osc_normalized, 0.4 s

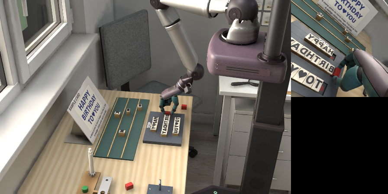R 333 -82 32, 0 0 -100, 99 15 0, 10, tips 16 30 124, 15 65 125, 7 45 63, -10 43 56, -22 42 51. Base. Camera 11 1352 986, 25 -82 -51, -96 -29 0

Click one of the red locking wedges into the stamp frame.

[0.001, 0.000, -0.007, 0.000, 0.000, 0.000, 1.00, 0.000, 0.000, 0.000, 0.000, 0.000, 0.000, 0.000, 0.000, 0.000, 0.000, 0.000, 0.000, 0.000, 0.000, 0.000, 0.000, 0.000, 0.000]
